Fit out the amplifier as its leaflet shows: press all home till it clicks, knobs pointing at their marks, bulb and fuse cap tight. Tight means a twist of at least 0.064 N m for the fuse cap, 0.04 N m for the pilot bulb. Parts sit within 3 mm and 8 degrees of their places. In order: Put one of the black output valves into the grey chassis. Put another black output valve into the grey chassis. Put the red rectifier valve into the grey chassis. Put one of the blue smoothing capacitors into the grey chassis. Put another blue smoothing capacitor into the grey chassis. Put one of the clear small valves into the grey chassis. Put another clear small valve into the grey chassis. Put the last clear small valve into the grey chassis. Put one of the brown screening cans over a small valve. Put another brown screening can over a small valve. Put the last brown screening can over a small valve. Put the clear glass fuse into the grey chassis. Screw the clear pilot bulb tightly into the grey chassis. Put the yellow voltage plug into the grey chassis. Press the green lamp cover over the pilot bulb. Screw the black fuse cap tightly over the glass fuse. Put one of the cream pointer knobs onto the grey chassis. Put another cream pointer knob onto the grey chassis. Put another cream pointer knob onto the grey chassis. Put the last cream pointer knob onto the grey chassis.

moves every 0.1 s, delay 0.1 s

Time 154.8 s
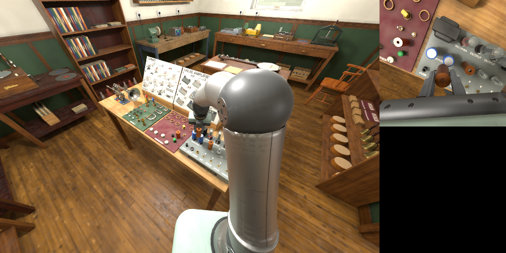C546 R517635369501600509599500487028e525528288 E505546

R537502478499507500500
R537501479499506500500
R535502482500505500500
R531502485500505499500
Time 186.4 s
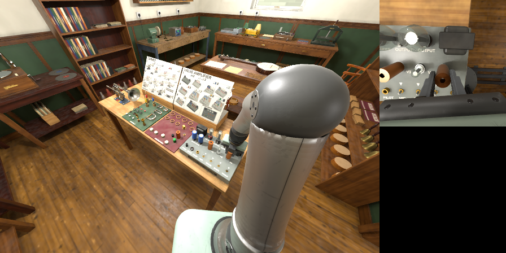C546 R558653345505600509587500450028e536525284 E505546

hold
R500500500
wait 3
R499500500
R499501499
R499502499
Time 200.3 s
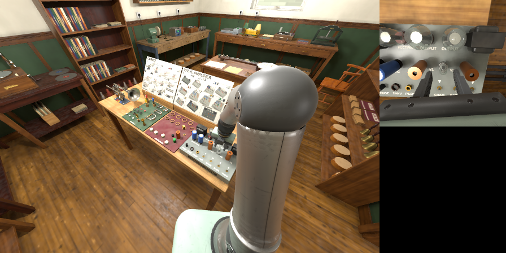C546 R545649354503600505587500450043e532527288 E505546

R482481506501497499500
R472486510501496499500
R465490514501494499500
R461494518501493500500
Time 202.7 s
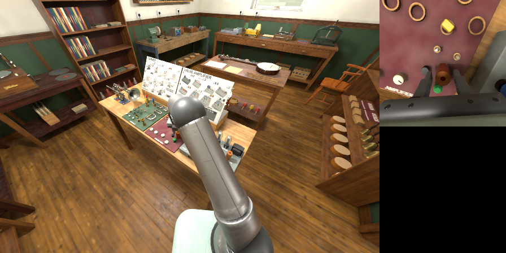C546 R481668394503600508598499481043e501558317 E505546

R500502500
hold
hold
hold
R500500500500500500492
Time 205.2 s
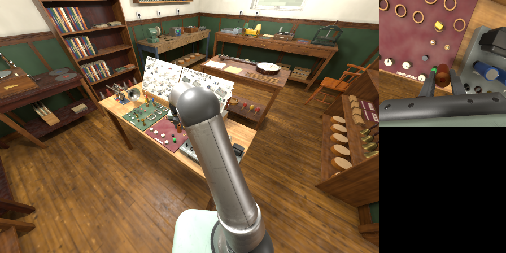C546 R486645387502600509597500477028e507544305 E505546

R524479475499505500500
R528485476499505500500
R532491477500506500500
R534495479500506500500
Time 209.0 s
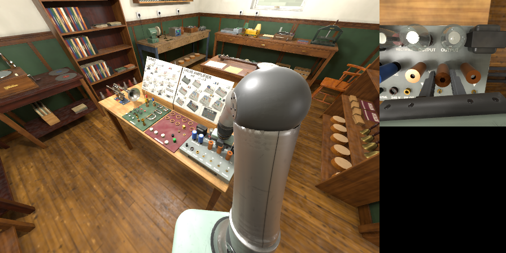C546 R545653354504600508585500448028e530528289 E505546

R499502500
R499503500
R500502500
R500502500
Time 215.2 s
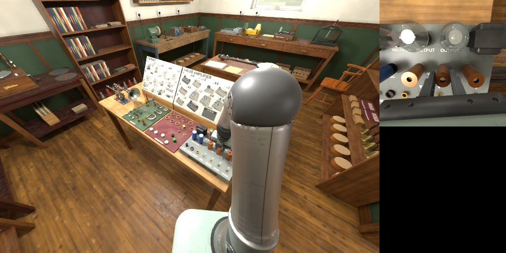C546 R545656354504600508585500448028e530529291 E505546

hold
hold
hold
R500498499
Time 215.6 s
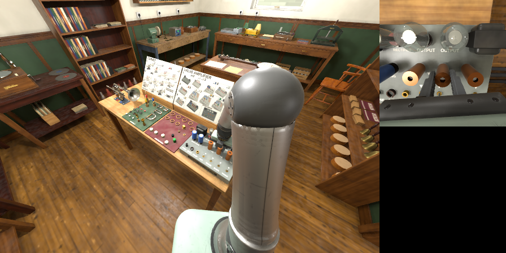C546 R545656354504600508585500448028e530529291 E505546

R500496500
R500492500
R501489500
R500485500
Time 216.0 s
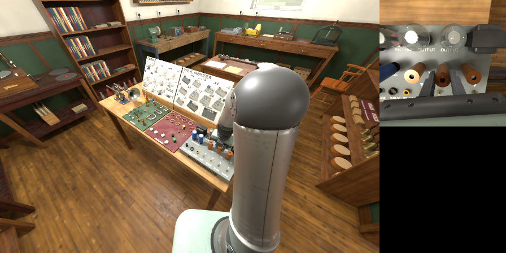C546 R545653354504600508585500448028e530528289 E505546

R499483501
R499483501
R501484501
R501487500499500500500
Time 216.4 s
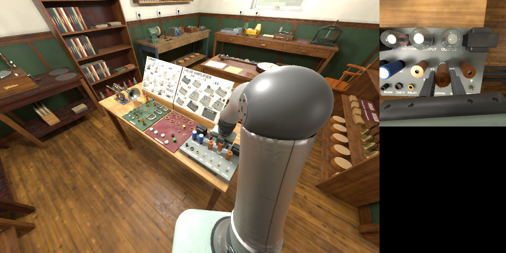C546 R545646354504600508585500448028e532526284 E505546

R500490500
hold
R500501500
R500507500
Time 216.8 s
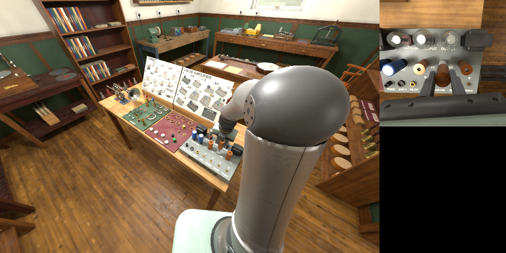C546 R545642354504600507585500448028e533525281 E505546

R500511500
R500514501
R499515500
R499515500
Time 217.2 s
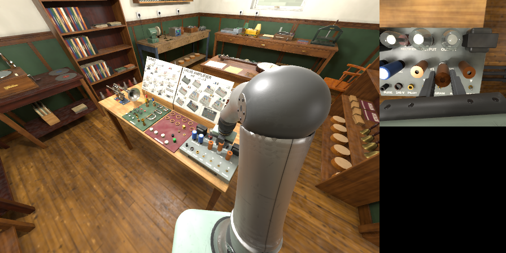C546 R545647354504600507586500448028e532526284 E505546

R500513500
R500511500
R499509499
R500507499
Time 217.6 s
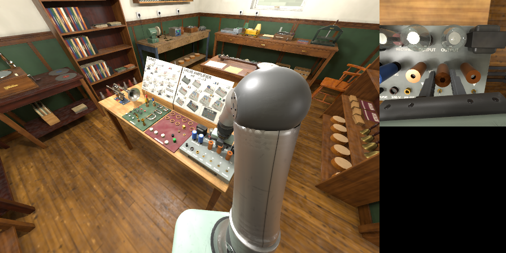C546 R545653354504600507585500448028e531528289 E505546

R501505499
R500503500
R500502500
R500502500
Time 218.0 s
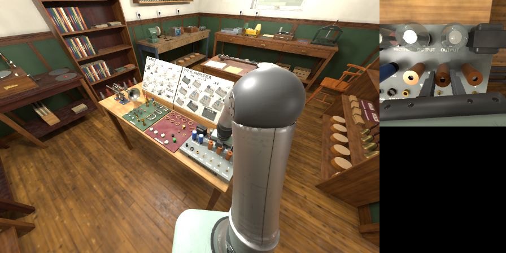C546 R545655354504600507585500448028e530528290 E505546

hold
hold
R500500500
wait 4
R500501500
hold
hold
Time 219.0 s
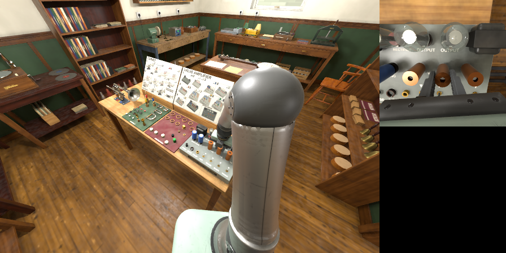C546 R545656354504600507585500448028e530529291 E505546

hold
R501500500
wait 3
R500501500
hold
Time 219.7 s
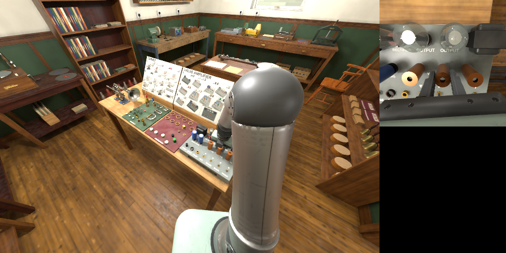C546 R545656354504600507585500448028e530529291 E505546

R500501500
R500501500
R500501500
R500502500
hold
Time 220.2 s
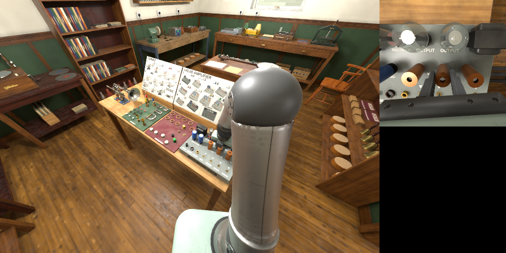C546 R545656354504600507585500448028e530529291 E505546

R501503501
R501503501
R501504501
R501505501
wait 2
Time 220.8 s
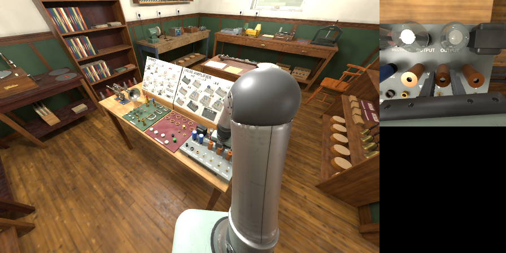C546 R545656354504600507586500448028e530529292 E505546

hold
hold
hold
R501504501
R501503501
R501502501
R500501501
R500500501
R500499501
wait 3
R500499501500500500514
R500499501500500500511
hold
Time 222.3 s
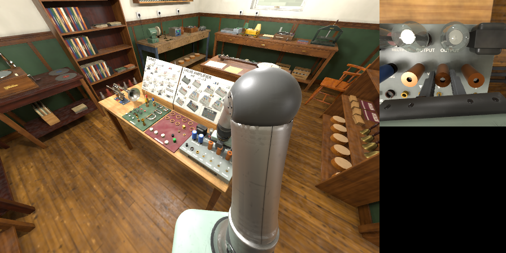C546 R545656354504600507585500448040e530529292 E505546

hold
R500498499
R500496499
R499491500
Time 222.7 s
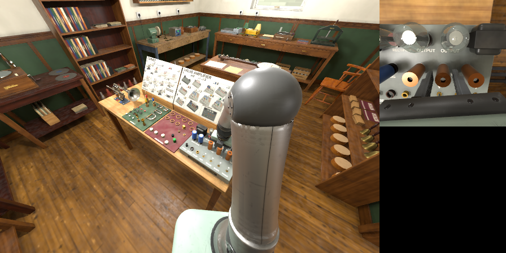C546 R545656354504600507585500448039e530529291 E505546

R500486501
R499481501500499500500
R496478502500498500500
R490479506500496500500
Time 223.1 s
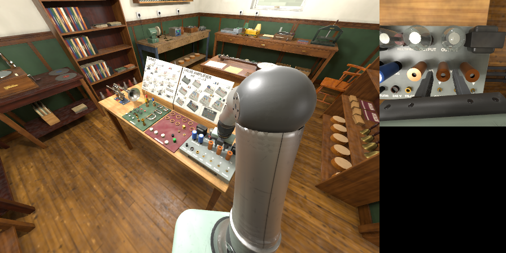C546 R545650354504600507586500449039e531527287 E505546

R483482511499493500500
R476485516499490500500
R469488520499487500500
R466492523498486500500
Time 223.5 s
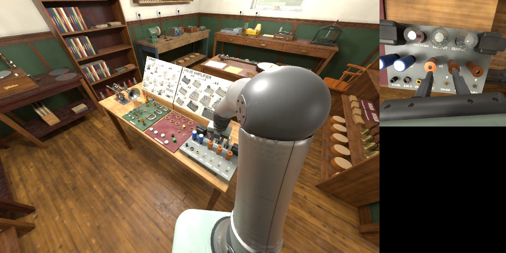C546 R538641359504600507591500458039e531526284 E505546

R466495526498486500500e484510518
R467498527499486500500e483511520
R467501527499487500500
R468502528499488501500
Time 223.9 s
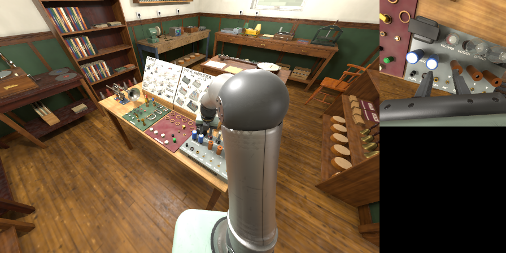C546 R523639370503600505598498478039e524530291 E505546

R468502528499488501500
R468502527499488500500
R467505527499488500500
R468508527499488500500
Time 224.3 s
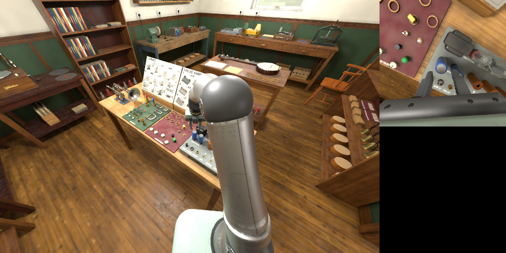C546 R508640382502600503600499497039e518537301 E505546

R471511527499488500500
R473514527500488500500
R473518526500488501500
R474522525499490501500
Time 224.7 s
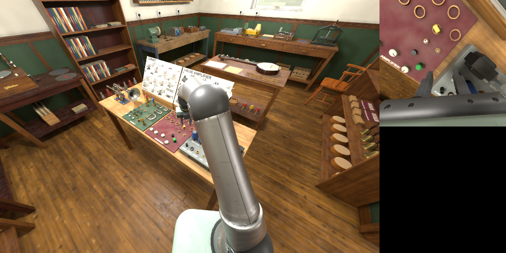C546 R495644394501600501599498516039e512547313 E505546

R476525522499491500500
R481528518500493500500
R487531514500496500500
R493530511500497500500
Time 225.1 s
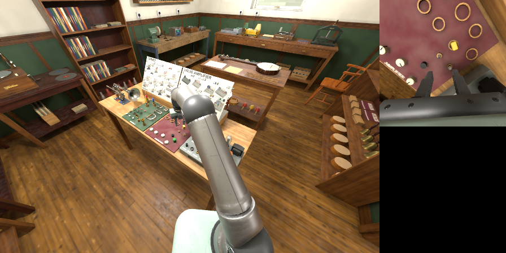C546 R484655404501600500596499530039e508561323 E505546

R495527506
R497522502
R499518501501500501500
R500512501
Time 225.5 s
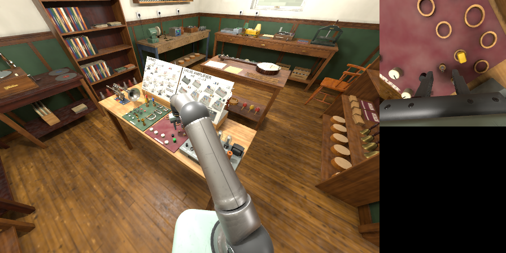C546 R482667407501600500595499532039e506570328 E505546

R500507500
R500504499
hold
hold
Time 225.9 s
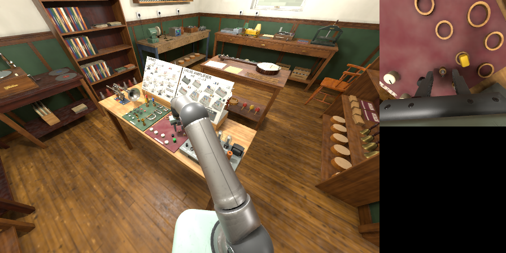C546 R482671407501600500595499532039e505571329 E505546

hold
R500500500500500500495
hold
R500500500500500500495
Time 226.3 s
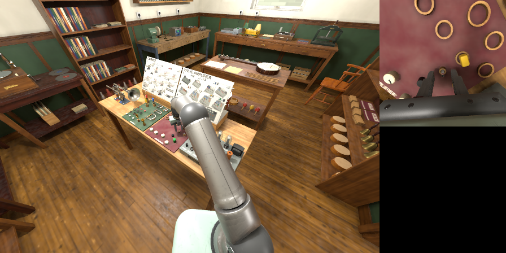C546 R482671407500600500595499532034e505571329 E505546

hold
R500500500500500500495
hold
R500500500500500500495
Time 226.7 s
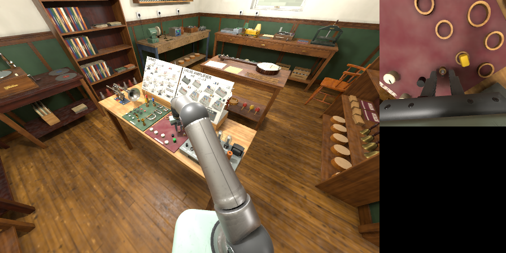C546 R482671407500600500595499532024e505571329 E505546

hold
R500500500500500500495
hold
R500500500500500500496
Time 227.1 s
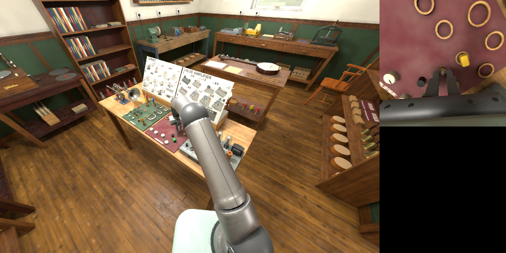C546 R482671407500600500595499532014e505571329 E505546

hold
R500500500500500500497
hold
R500500500500500500497
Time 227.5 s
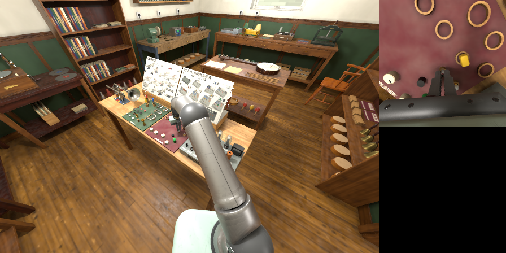C546 R482671407500600500595499532006e505571329 E505546

hold
hold
R500500500500500500505
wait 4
R500498500
R501495500
R501489499500499500500
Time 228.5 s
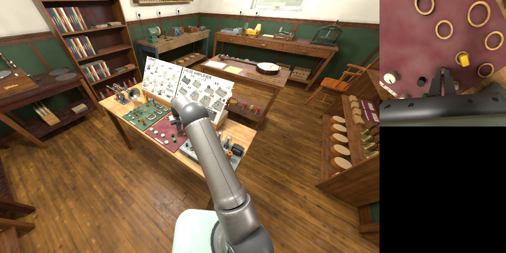C546 R482671407500600500595499532005e506571329 E505546

R501483496500497500500
R502478490500493500500
R505475485500490500500e503476485
R507475480500487500500
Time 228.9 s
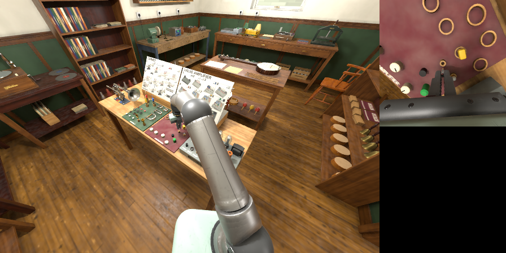C546 R483663404500600501592499539005e507565326 E505546

R508478475500484500500
R510482472500483500500
R511485471499482499500
R511488469499482499500
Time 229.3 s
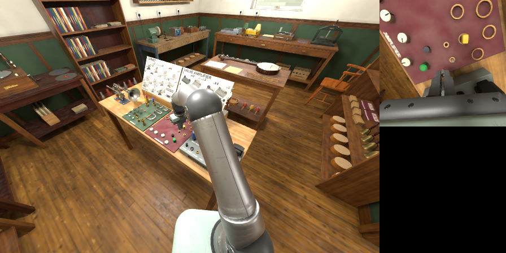C546 R487653392500600501580499560005e511552317 E505546

R512491468500482500500
R513493467500482500500
R514496467499483500500
R513500470499485500500
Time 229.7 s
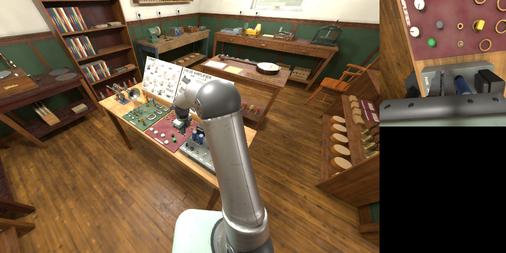C546 R492650378500600501560499580005e517541308 E505546

R512503474500488500500
R509506480500491500500
R506508487500494499500
R502508494
